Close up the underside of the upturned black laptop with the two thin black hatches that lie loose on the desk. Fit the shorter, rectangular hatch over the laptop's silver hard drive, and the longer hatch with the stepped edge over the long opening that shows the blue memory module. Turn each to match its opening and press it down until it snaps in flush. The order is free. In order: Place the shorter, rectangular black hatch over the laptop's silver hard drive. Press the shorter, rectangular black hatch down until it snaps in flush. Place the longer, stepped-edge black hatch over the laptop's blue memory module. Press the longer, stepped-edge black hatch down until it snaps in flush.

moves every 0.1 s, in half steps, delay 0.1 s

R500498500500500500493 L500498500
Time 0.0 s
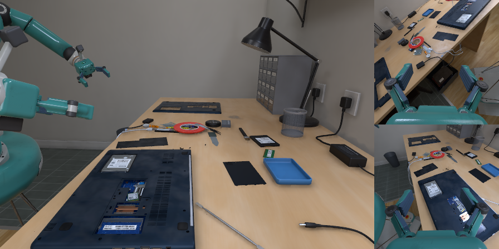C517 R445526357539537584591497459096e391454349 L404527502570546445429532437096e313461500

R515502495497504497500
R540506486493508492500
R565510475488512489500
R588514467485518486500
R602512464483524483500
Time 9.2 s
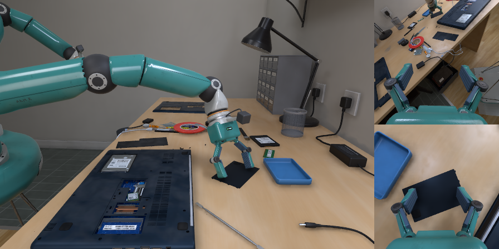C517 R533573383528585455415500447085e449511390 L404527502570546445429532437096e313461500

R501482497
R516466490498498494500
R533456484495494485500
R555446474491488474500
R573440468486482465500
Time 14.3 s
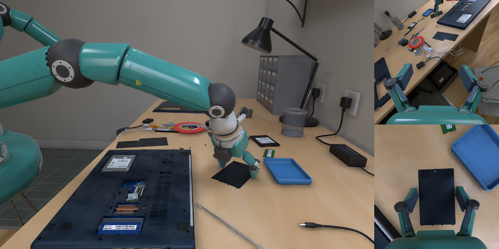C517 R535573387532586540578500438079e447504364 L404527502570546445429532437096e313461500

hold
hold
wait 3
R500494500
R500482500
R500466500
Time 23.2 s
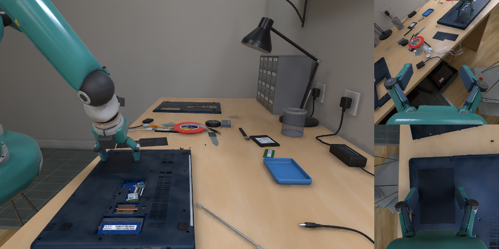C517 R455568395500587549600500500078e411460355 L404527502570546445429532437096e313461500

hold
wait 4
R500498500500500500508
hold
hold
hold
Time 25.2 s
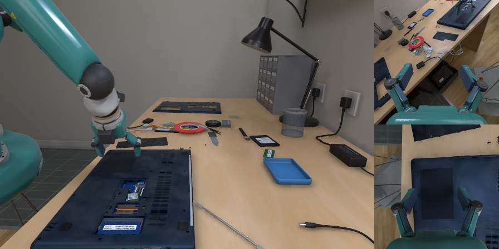C517 R455565393500588548600500500079e409459355 L404527502570546445429532437096e313461500

R500504500500500500466
R500506500
R500508500
R498508501
R497508499500500500500
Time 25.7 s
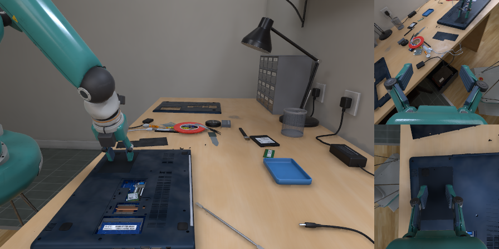C517 R455566393500588548600500500040e410460355 L404527502570546445429532437096e313461500

hold
hold
hold
R506482506502502499540
R517454517503506497540
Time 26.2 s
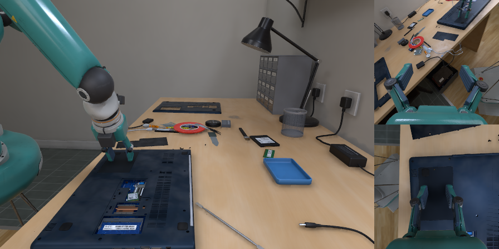C517 R456565394501587549600500499040e409459355 L404527502570546445429532437096e313461500

R533438539508516493540
R544440559512524492540
R552452571516528490540
R555462578518532490529
R556472580516538492500
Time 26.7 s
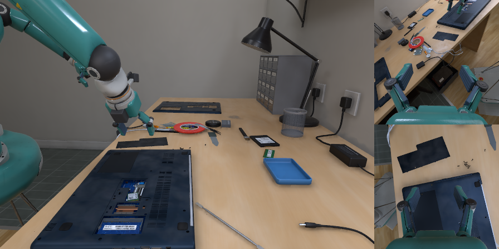C517 R468551410519581556597493476087e406457359 L404527502570546445429532437096e313461500

R556478580517544494500
R551484580518548498500
R543490574515552501500
R531496563510554505500
R517500553507552508500
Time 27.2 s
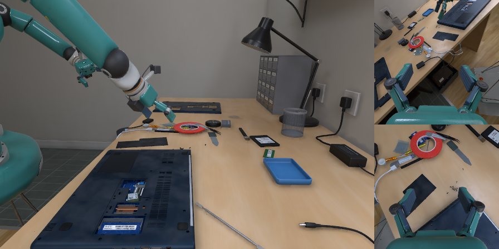C517 R480549430543574552579498439089e411458366 L404527502570546445429532437096e313461500

R503506545504552511500
R488514538501552515500
R469522528495550517500
R456528520491548518500
R447532512490540519500
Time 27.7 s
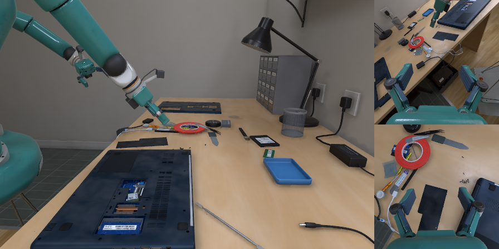C517 R475554441553581525536505407089e414459381 L404527502570546445429532437096e313461500

R447530506489532517500
R460526501491524512500
R472522499494516506500
R485514499
R496502499498502501500
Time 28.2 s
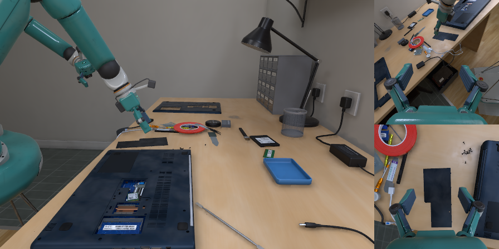C517 R466561441548587508516501401089e415461389 L404527502570546445429532437096e313461500

hold
hold
R497514499
R497528499
R497536499
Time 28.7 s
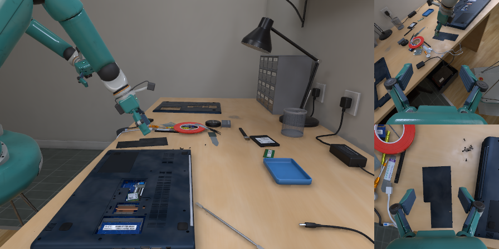C517 R465564441548587508516500401089e416462390 L404527502570546445429532437096e313461500

R497536499501498502500
R497530499
R497522499500500500500
R497514499
R499508498
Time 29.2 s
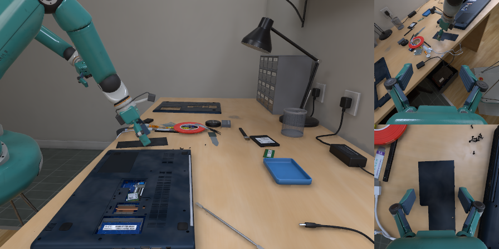C517 R465573441548588508516500401089e420466394 L404527502570546445429532437096e313461500

R500504500
R500502500
hold
hold
R500498500500500500487
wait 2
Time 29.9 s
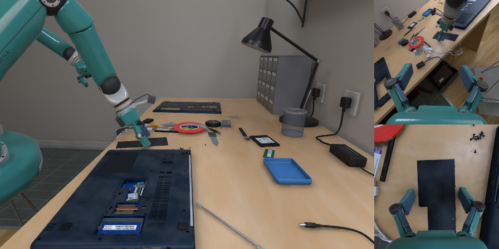C517 R465574441548588508516500401089e421467394 L404527502570546445429532437096e313461500

hold
hold
hold
hold
hold
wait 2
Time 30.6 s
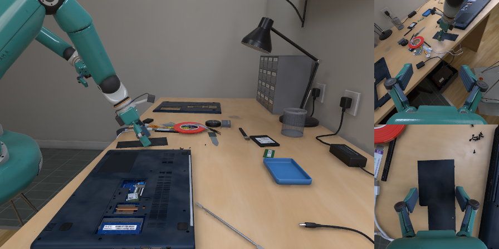C517 R465573441548587508516500401079e421466394 L404527502570546445429532437096e313461500

R500492500
R500482500
R500468500
R501456496500502500500
R510450481500510500500
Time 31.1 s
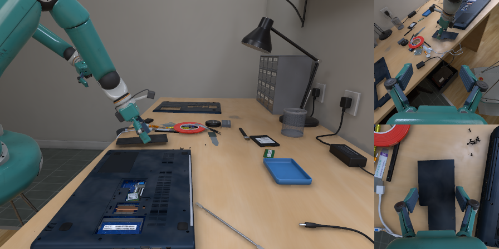C517 R465568441548588508516500401079e419464393 L404527502570546445429532437096e313461500

R523448462501520502500
R534460435501534504500
R541476411503546503500
R541490401503552503500
R536500398501554504500
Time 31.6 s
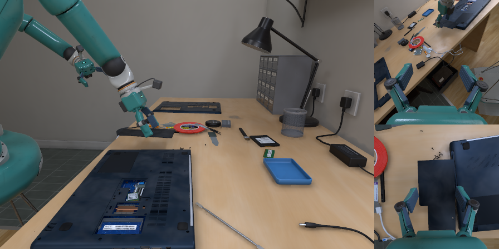C517 R473559425546589495486502401079e415460383 L404527502570546445429532437096e313461500

R529502396501552502500
R524500394501552502500
R517498392501554502500
R513496392500554500500
R506496390498554501500
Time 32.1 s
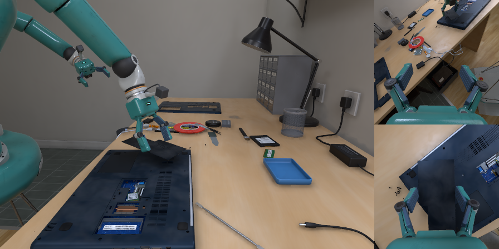C517 R481559392534590474435503424079e417461372 L404527502570546445429532437096e313461500

R499498390498554501500
R492498393498554501500
R486498393498554501500
R482500394497556499500
R477506398497554499500
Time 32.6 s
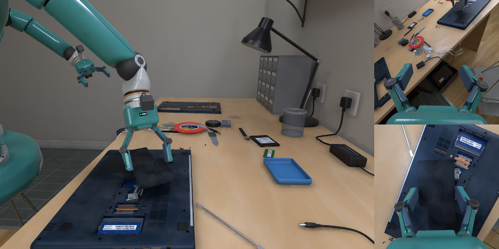C517 R479560365518590460407502463079e417462365 L404527502570546445429532437096e313461500

R476512413496546499500
R478514431496538499500
R482516455497526499500
R489516474498514501500
R494510489498506501500
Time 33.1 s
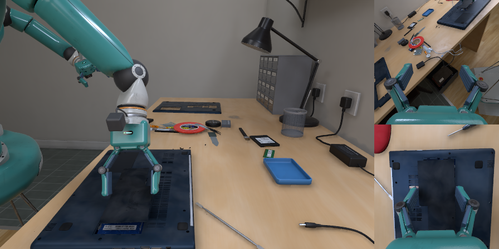C517 R473564345502589454400502499079e419465359 L404527502570546445429532437096e313461500

hold
hold
hold
R499504496
R498508494
R499508496
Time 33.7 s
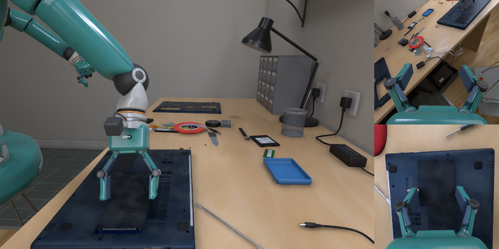C517 R473565345502589454400502500079e419466359 L404527502570546445429532437096e313461500

R497506499
R497504499
hold
R499500496
R495500493
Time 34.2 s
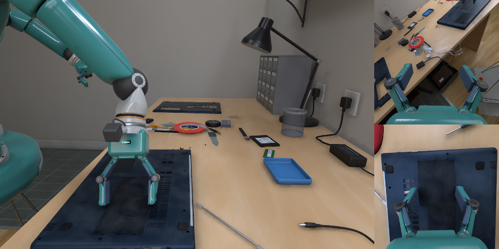C517 R472567344502589454400502500079e420466359 L404527502570546445429532437096e313461500

R495500493
R495500493
R496500495501498502500
R499500496499500504500
hold
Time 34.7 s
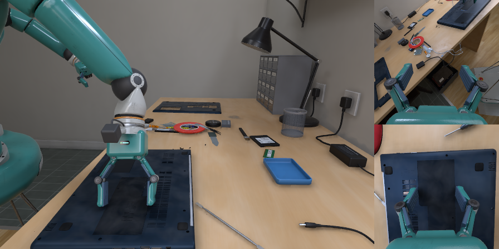C517 R472568344501589454400501499079e420466358 L404527502570546445429532437096e313461500

R499500498
hold
hold
R499500498500500500507
hold
hold
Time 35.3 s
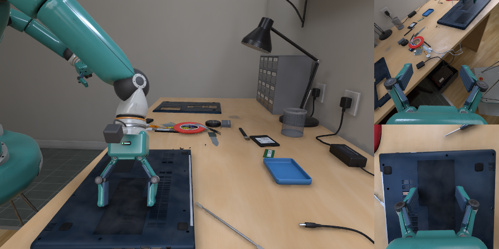C517 R472568343500589454400500499082e421467358 L404527502570546445429532437096e313461500

R499498498
R500490500
R500478500
R501478502
R501488502
